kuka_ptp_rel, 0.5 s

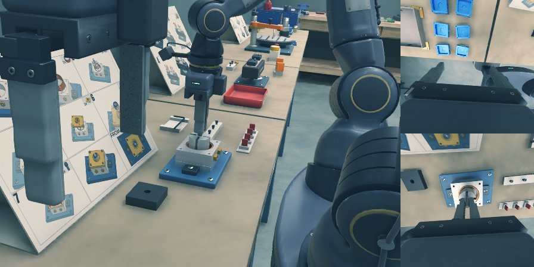R joints -6 17 9 118 -28 53 33, 371 -167 99, 0 0 -100, 0 -100 0, 9. L joints -9 -11 -19 97 -23 90 -11, 303 385 283, 0 0 -100, 0 -100 0, 110. Torso joints 530. Base. Camera 167 624 402, 23 -90 -36, -96 -27 7

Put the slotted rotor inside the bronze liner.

R: PTP_REL {A1 0.04, A2 1.54, A3 -0.55, A4 0.73, A5 -1.05, A6 -2.16, A7 0.91}
R: GRIP(0.0)
